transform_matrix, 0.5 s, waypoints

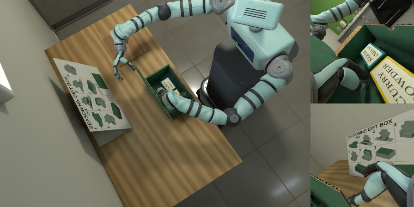R 710 -166 1025, -16 87 -46, 98 12 -13, 65, tips 13 0 105, 18 78 105, 3 77 105. L 602 -9 895, 1 0 -100, -13 99 0, 5, tips 12 -31 104, 18 -48 105, 3 -48 105. Base. Camera 786 450 2190, -9 -33 -94, -86 50 -9
right matrix: 0.062 0.984 -0.164 0.710 0.473 0.116 0.873 -0.166 0.879 -0.132 -0.459 1.025; gripper: 0.065; thumb: 0.013 0.000 0.105; index: 0.018 0.078 0.105; middle: 0.003 0.077 0.105
left matrix: -0.992 -0.129 0.006 0.602 -0.129 0.992 0.004 -0.009 -0.006 0.004 -1.000 0.895; gripper: 0.005; thumb: 0.012 -0.031 0.104; index: 0.018 -0.048 0.105; middle: 0.003 -0.048 0.105
base: 0.000 0.000 0.000

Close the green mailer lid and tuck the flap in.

right matrix: 0.062 0.985 -0.160 0.662 0.473 0.113 0.874 -0.159 0.879 -0.130 -0.459 1.029; gripper: 0.037; thumb: 0.014 0.022 0.103; index: 0.017 0.061 0.104; middle: 0.003 0.066 0.104
left matrix: -0.992 -0.129 0.001 0.603 -0.129 0.992 0.002 -0.010 -0.001 0.002 -1.000 0.883; gripper: 0.006; thumb: 0.015 -0.030 0.105; index: 0.019 -0.049 0.106
